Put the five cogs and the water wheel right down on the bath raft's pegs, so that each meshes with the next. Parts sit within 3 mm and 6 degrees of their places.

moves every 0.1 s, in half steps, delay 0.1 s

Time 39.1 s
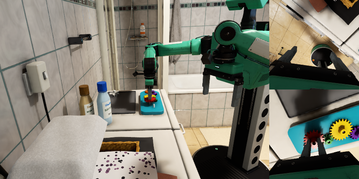C519 R519611524500600500516500599021e534551616 L568561399500600500458500591110e649544373

R501514502
R501516502
R503516501
R503518501
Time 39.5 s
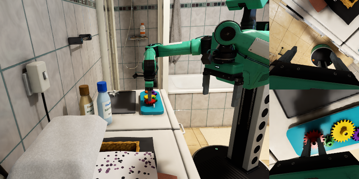C519 R519615524500600500516500599021e534553616 L568561399500600500458500591110e649544373

R503514501
R503512501
hold
hold
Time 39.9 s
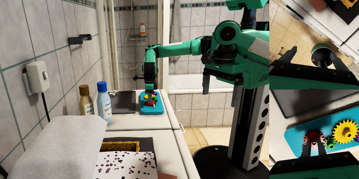C519 R520617524500600500516500599021e534554616 L568561399500600500458500591110e649544373

hold
hold
R502500499500500500516
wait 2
R501498502
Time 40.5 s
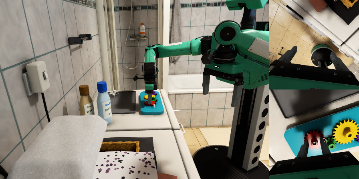C519 R520618524500600500516500599037e534554615 L568561399500600500458500591110e649544373

hold
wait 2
R499472503e497482499
R493448508
R470444529
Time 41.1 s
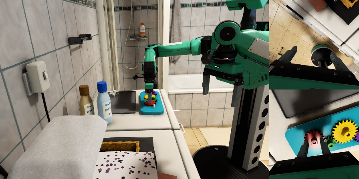C519 R519613524500600500516500599037e534551616 L568561399500600500458500591110e649544373

R445460555
R429478572500498500500
R424490575
R423496573
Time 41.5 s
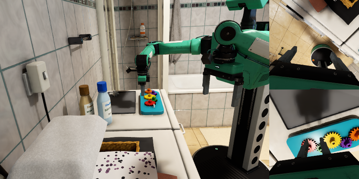C519 R505607537500600500515500599037e537549625 L568561399500600500458500591110e649544373

R422498571
R422500571500498500500
R421502574
R423502578501498502500
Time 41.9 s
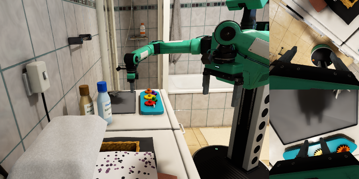C519 R489607552501600500514500599037e540548630 L568561399500600500458500591110e649544373

R424502579e505494509
R425500577501498502500
R425500572
R424504570
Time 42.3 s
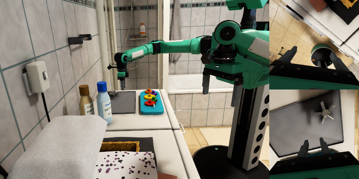C519 R472608569501600500513500599037e541548632 L568561399500600500458500591110e649544373

R427506569
R443506556
R463506541
R481502521501498502500
